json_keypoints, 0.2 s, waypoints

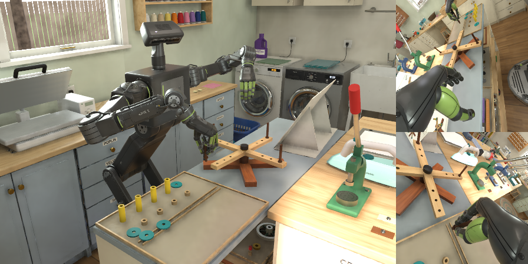R 468 -281 156, -1 0 -100, 84 54 0, 2, tips 15 36 124, 23 51 126, 7 53 125, -10 41 61, -21 40 55. L 317 289 206, -1 0 -100, -46 89 0, 72, tips 15 -3 124, 21 -90 125, 4 -90 126, -12 -91 121, -28 -93 108. Base. Camera 1088 -1209 663, -54 76 -36, 82 57 -2
{"right": {"points": [468.9, -281.1, 276.3, 459.1, -286.8, 156.4, 477.4, -275.0, 156.3], "thumb": [14.9, 35.5, 124.1], "index": [23.0, 51.4, 126.0], "middle": [6.5, 53.2, 125.1], "ring": [-9.9, 40.9, 60.9], "little": [-21.1, 40.3, 55.0]}, "left": {"points": [317.9, 289.6, 325.5, 295.9, 330.3, 205.6, 338.5, 248.6, 205.5], "thumb": [15.2, -3.2, 124.2], "index": [21.1, -90.4, 125.3], "middle": [4.2, -90.3, 125.5], "ring": [-12.4, -91.4, 121.4], "little": [-28.1, -92.9, 107.9]}, "base": [0.0, 0.0, 0.000]}

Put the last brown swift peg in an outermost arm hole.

{"right": {"points": [472.8, -246.2, 275.4, 463.9, -251.2, 155.4, 480.7, -240.4, 155.4], "thumb": [15.9, 41.2, 122.7], "index": [23.2, 52.5, 124.9], "middle": [6.4, 52.1, 124.2], "ring": [-10.0, 40.6, 61.0], "little": [-20.8, 40.3, 54.8]}, "left": {"points": [317.8, 289.6, 325.4, 295.9, 330.2, 205.4, 338.4, 248.7, 205.3], "thumb": [15.2, -3.1, 125.0], "index": [21.2, -90.3, 125.8], "middle": [4.3, -90.4, 125.5], "ring": [-12.4, -91.1, 121.2], "little": [-28.1, -93.1, 107.9]}}
